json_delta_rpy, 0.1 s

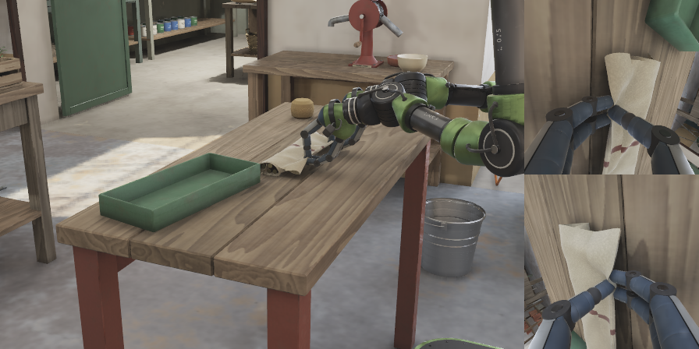R 464 -73 35, 57 0 -82, -82 0 -57, 0, tips 0 -6 142, 12 6 145, -12 7 145. L 468 77 37, 58 0 -82, 82 1 58, 0, tips 0 5 142, 12 -7 145, -12 -7 145. Base. Camera -87 1468 511, 41 -85 -33, -90 -44 -1

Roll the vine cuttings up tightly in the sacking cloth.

{"right": {"grip": 0.05, "thumb": {"thumb_x": 0.0, "thumb_y": -8.1, "thumb_z": 2.0}, "index": {"index_x": 0.0, "index_y": 7.0, "index_z": 1.0}, "middle": {"middle_x": 0.0, "middle_y": 7.0, "middle_z": 1.0}}, "left": {"grip": 0.05, "thumb": {"thumb_x": 0.0, "thumb_y": 7.1, "thumb_z": 2.1}, "index": {"index_x": 0.0, "index_y": -7.1, "index_z": 2.1}, "middle": {"middle_x": 0.0, "middle_y": -6.0, "middle_z": 2.1}}}
